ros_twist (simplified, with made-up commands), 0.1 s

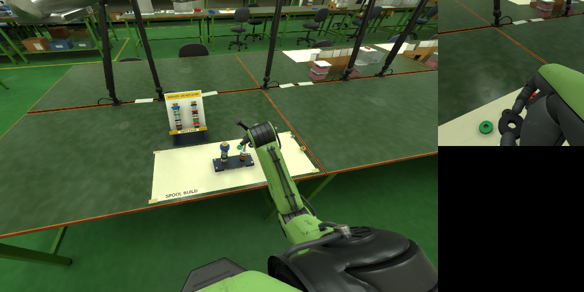R 553 -290 164, 38 23 -90, 52 -85 0, 16, tips 17 25 107, 17 67 108, 6 45 63, -10 43 56. Base. Head -18 48. Camera 126 -24 663, 64 -21 -74, -31 -95 0

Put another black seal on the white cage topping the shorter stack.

twist: {linear: {x: -0.004, y: 0.013, z: -0.047}, angular: {x: -0.01, y: 0.02, z: 0.11}}
gripper: {position: 0.001}
thumb: {thumb_x: 0.000, thumb_y: 0.000, thumb_z: 0.000}
index: {index_x: 0.000, index_y: 0.000, index_z: 0.000}
middle: {middle_x: 0.000, middle_y: 0.000, middle_z: 0.000}
ring: {ring_x: 0.000, ring_y: 0.000, ring_z: 0.000}
cmd_vel: {linear: {x: 0.000, y: 0.000}, angular: {z: 0.00}}
head: {pan: 0.00, tilt: 0.00}
